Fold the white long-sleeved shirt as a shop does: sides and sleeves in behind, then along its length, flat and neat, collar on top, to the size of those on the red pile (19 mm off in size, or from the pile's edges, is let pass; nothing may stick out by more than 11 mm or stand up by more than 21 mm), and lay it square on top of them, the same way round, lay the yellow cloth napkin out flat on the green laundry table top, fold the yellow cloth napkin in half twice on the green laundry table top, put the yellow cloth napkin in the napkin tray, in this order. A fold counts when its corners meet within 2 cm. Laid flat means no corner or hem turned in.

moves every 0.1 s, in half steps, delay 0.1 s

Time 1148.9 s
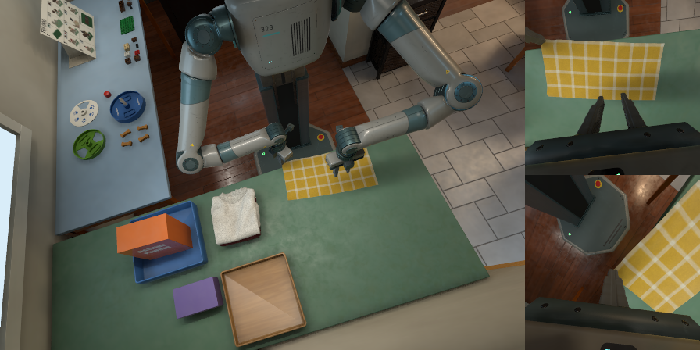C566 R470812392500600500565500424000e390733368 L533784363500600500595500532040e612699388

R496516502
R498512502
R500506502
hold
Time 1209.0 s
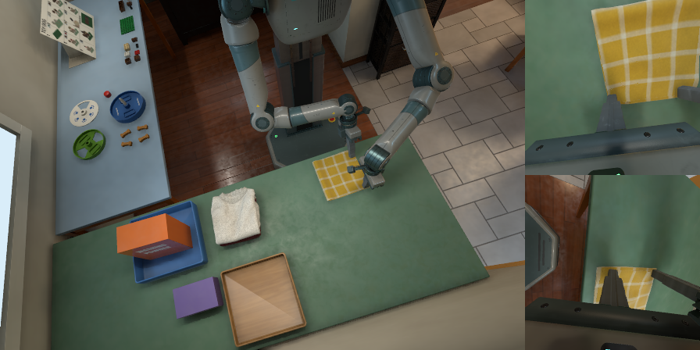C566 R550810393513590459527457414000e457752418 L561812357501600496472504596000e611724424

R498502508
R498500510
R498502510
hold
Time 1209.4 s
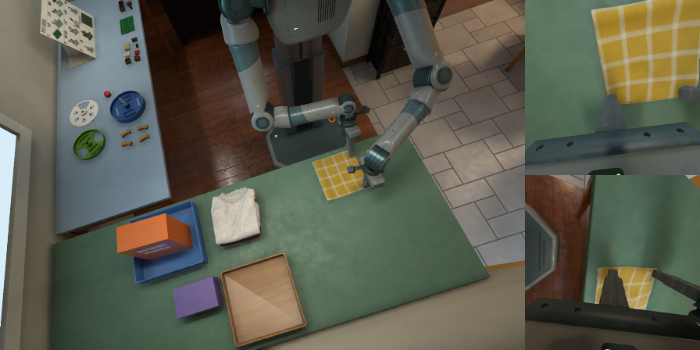C566 R550810394513590459527457414000e457752419 L561812357501600496472504596000e611724424

hold
R498500504
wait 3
L500504502
R498502504
R498500506 L500506502
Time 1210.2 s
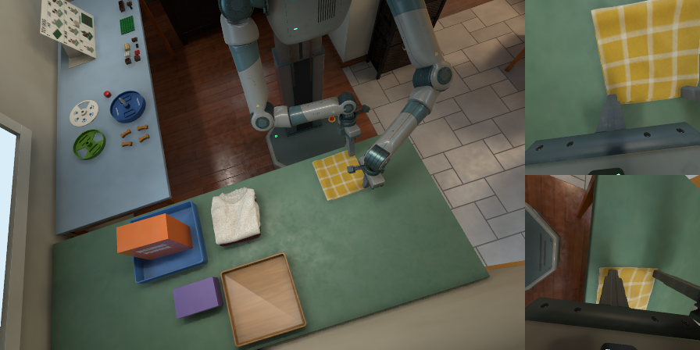C566 R550810395513590459527457414000e457753419 L561812357501600496472504596000e611724424

R498500508
R498500508
R498502506
R498502506
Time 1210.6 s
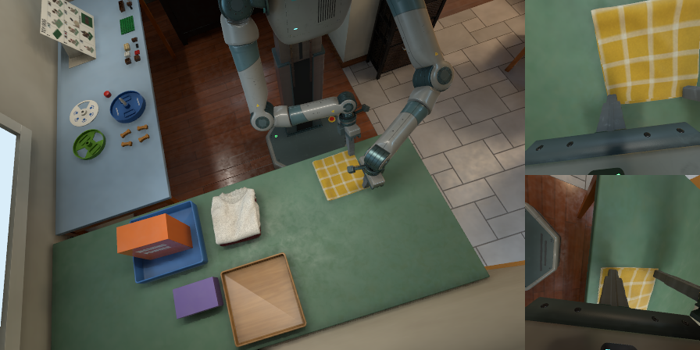C566 R550810396513590459527457414000e456753420 L561812357501600496472504596000e611724424

R498500504
hold
hold
hold
R498490502502500500500 L500504502
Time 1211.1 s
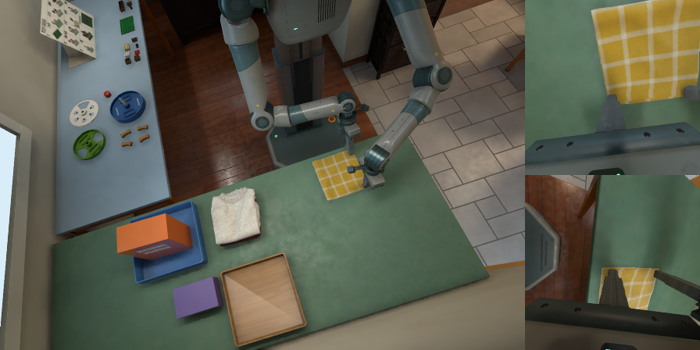C566 R550810396513590459527457414000e456753420 L561812357501600496472504596000e611724424

R498478502 L500500502
R488460500502498500500 L498488502
R476448495 L498474502
R454452486502498502500 L498462504496500498500
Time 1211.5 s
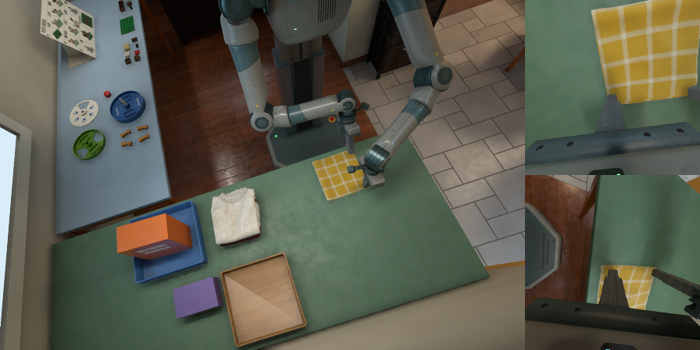C566 R549806396513591460528458414000e456753419 L561811357501600496472504596000e611724424

R439462476504496502500 L498458508494500498500
R425476463506496502500 L495462514492500498500
R420486455506496502500 L493468520492502498500
R414496455504496502500 L489478532488504498500
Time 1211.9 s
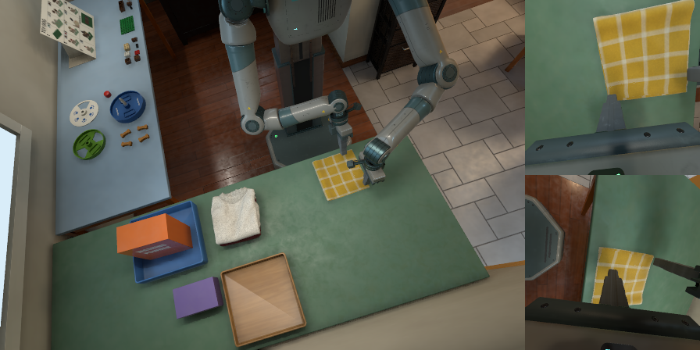C566 R538800391513592463530461413000e447751415 L560804358503600492472508596000e615722425

R412500457502496502500 L484484543484504495500
R421504461502496502500 L478488557480506495500
R435506462 L473490567480506495500
R457506468504498500500 L469494571480506495500
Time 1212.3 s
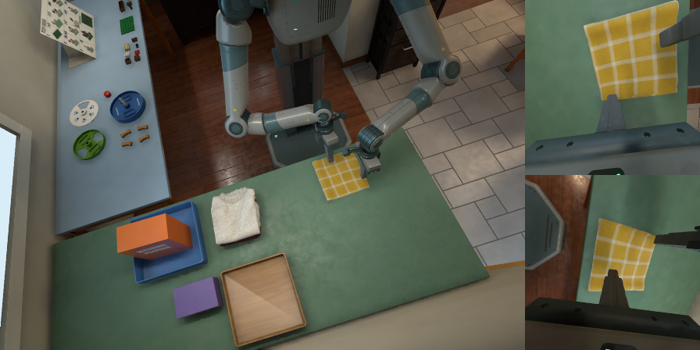C566 R524800384513593465532463413000e432747411 L557802366505598482475518595000e619724430

R473506473504500500500 L467500571482504495500
R487504477504500502500 L467506569482504495500
R493506482504500502500 L469512569484504497500
R496504488 L476512557486504497500
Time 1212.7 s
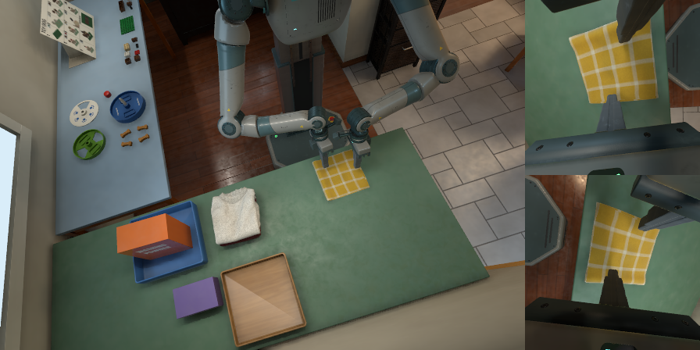C566 R520802379512594467533465412000e426744409 L552802378507596471479530593000e621729437

R498504494502500500500 L482508541
R498502498 L487504524
L494500510498500500500
hold
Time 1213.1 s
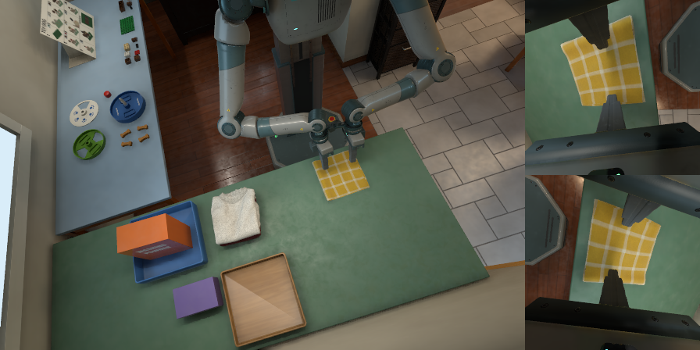C566 R519802377512594468533466412000e427744408 L549803384507594466480534592000e621732442

hold
hold
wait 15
R500506502 L500506504
R502514500 L500514504500502498500
